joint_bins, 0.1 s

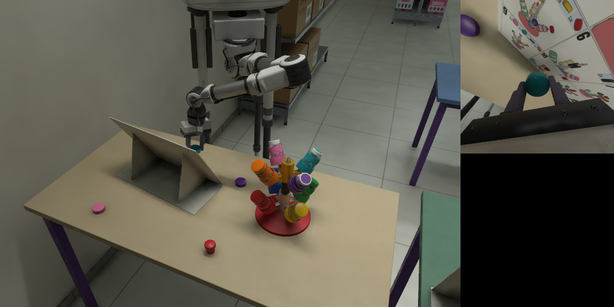R joints -31 106 102 143 94 65 47, 478 -203 129, 3 -11 -99, 36 -93 11, 45. Torso joints 680. Base. Camera 1608 -149 926, -80 6 -59, 9 100 -2

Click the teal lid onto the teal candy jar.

109 129 120 126 117 127 147 81 128 128 128 128
